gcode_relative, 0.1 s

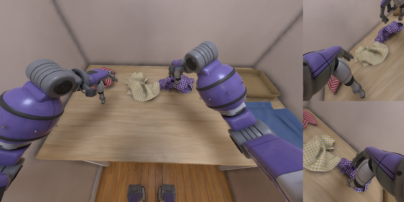R 552 -111 945, 5 1 -100, 99 16 5, 46, tips 15 17 124, 24 77 126, 6 77 125, -10 40 66. L 469 186 962, 13 -4 -99, -96 26 -14, 96, tips 15 12 123, 24 -106 124, 6 -106 125, -10 -41 66. Base. Head 0 54. Camera 154 0 1318, 58 0 -81, 0 -100 0

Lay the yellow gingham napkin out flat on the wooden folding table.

T1 G91 G1 X11.9 Y12.4 Z-3.6 A0.1 B1.0 C-0.9 S45.4
